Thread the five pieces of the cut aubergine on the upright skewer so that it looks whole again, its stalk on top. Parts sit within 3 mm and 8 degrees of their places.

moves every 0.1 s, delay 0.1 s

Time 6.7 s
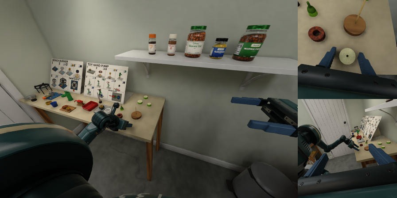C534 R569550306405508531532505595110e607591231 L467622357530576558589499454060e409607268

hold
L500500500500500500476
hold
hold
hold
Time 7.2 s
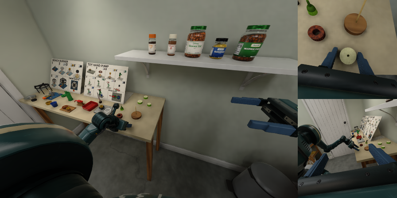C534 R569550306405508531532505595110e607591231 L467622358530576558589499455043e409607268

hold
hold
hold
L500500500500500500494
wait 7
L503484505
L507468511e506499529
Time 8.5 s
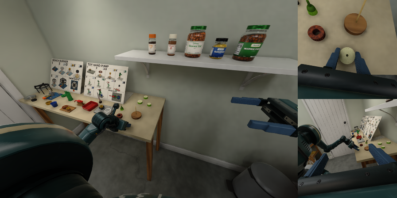C534 R569549306405508531532505595110e607591231 L467620358530576558589499455040e409607270

L512459520500499501500
L517460528
L520462534500499500500
L521465536
L520472533
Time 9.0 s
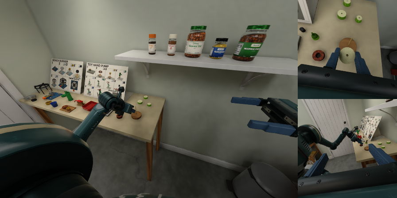C534 R569549306405508531532505595110e607591231 L477598374529576558590500456040e417602297

L516482527
L510498516
L504509506
L501510500
hold
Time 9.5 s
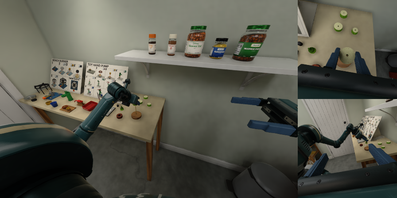C534 R569549306405508531532505595110e607591231 L481599380529576558590500456040e422600304

L500500500500499500500
hold
L500500500
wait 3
L499500500
hold
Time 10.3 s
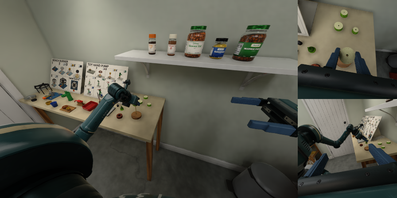C534 R569550306405508531532505595110e607591231 L480599380528576559590500457040e422600304

hold
hold
L500501500
L501502499
L501504499e503504497
L500505500
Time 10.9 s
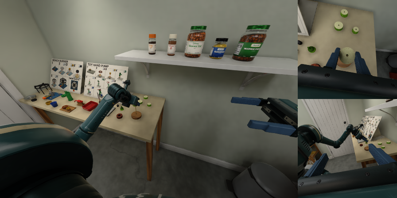C534 R569549306405508531532505595110e607591231 L480600380528576559590500457040e422601303

L500506501
L500505500
L500504500
L500501500
hold
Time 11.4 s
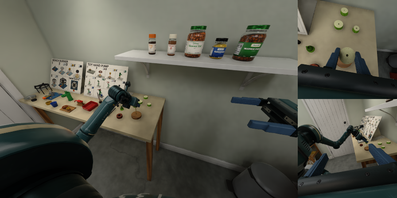C534 R569549306405508531532505595110e607591231 L480602380528576559590500457040e422602302

hold
L500506500
L500513500
L500521500
L500524500
L500526500
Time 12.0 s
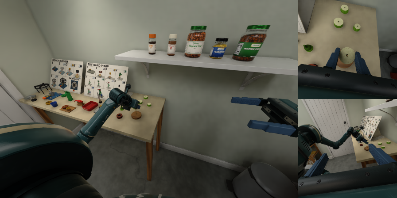C534 R569549306405508531532505595110e607591231 L480609380528576558590500456040e422603298

L499525500
L499521500
L499516500
L499509500
L500505500500500500518
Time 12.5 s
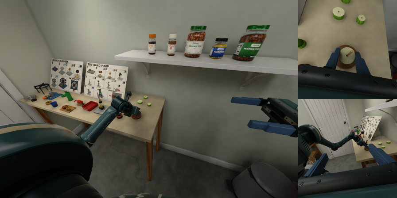C534 R569549306405508531532505595110e607591231 L480618380529576559590500456040e421606294

hold
hold
hold
hold
hold
L499483504501501500500
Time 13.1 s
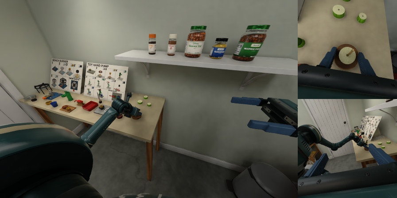C534 R569549306405508531532505595110e607591231 L480619380528576559590500457058e421606294

L499467510502502499500e503492516
L499464526503502499500
L499473541503502498500
L499483551503502498500
L500492554504503498500
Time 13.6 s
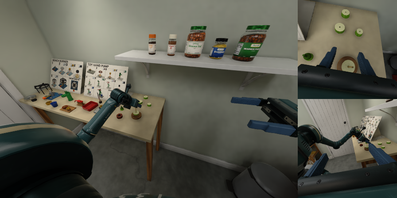C534 R569550306405508531532505595110e607591231 L480606393532573561589500454058e425599307

L504505554504503498500
L507516550504502498500
L509523538503502499500
L509523526502501499500e520499508
L506516513
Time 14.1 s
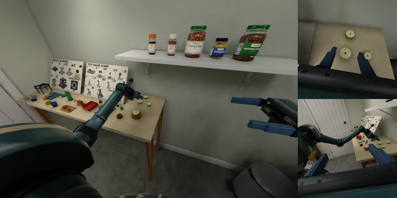C534 R569550306405508531532505595110e607591231 L483612418537569563586500450058e436594317

L503507504501500500500
hold
hold
L500512499
L500521499
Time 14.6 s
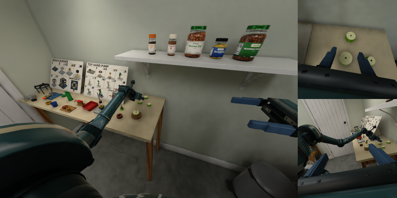C534 R569550306405508531532505595110e607591231 L484614419537568563586500450058e437595316

L500522499
L500515500
L500508500
hold
L500500500
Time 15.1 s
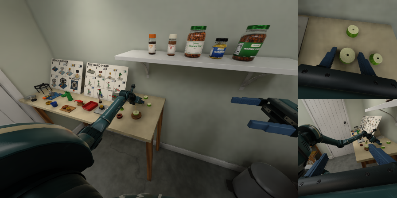C534 R569550306405508531532505595110e607591231 L484622419537568563586500450058e437597315

L500500500500500500478
hold
hold
hold
hold
hold
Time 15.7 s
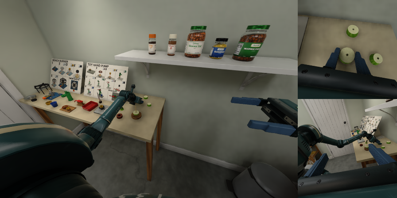C534 R569550306405508531532505595110e607591231 L484622419537568563586500450040e437597315

hold
L500500500500500500493
L500500500500500500504
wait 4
L500485497
L500470492
L498461481500499500500e489501495
L497464469
